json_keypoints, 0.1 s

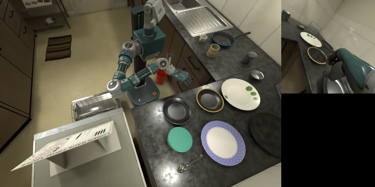R 472 59 997, 34 30 -89, 68 58 45, 26, tips 15 26 124, 21 67 125, 4 67 125, -12 67 122, -27 69 109. Base. Camera 769 -432 1729, -43 22 -88, 45 89 1
{"arm": {"points": [432.0, 23.3, 1104.1, 456.6, 45.6, 986.5, 487.8, 71.9, 1006.9], "thumb": [15.3, 26.5, 124.2], "index": [20.8, 67.4, 125.4], "middle": [4.2, 66.8, 125.3], "ring": [-12.2, 67.4, 121.6], "little": [-27.3, 69.1, 109.5]}, "base": [0.0, 0.0, 0.000]}

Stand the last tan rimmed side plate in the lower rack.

{"arm": {"points": [449.1, 75.8, 1093.1, 481.5, 100.0, 977.8, 513.2, 123.4, 1000.7], "thumb": [15.1, 26.5, 124.3], "index": [20.8, 67.6, 124.9], "ring": [-12.2, 67.9, 121.6], "little": [-27.3, 69.0, 109.4]}}
